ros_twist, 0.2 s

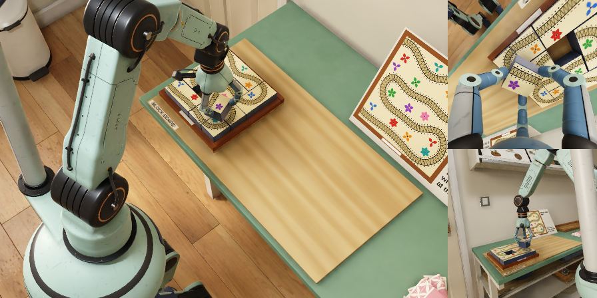R 384 123 120, 0 0 -100, 93 36 0, 58, tips 0 -35 146, 33 20 146, -33 19 146. Base. Camera -105 -651 1345, 28 45 -85, 78 -62 -7

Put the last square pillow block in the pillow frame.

twist: {linear: {x: 0.017, y: 0.056, z: -0.001}, angular: {x: -0.02, y: 0.01, z: 0.70}}
gripper: {position: 0.044}
thumb: {thumb_x: 0.000, thumb_y: 0.000, thumb_z: 0.000}
index: {index_x: 0.000, index_y: 0.000, index_z: 0.000}
middle: {middle_x: 0.000, middle_y: 0.000, middle_z: 0.000}
cmd_vel: {linear: {x: 0.000, y: 0.000}, angular: {z: 0.00}}
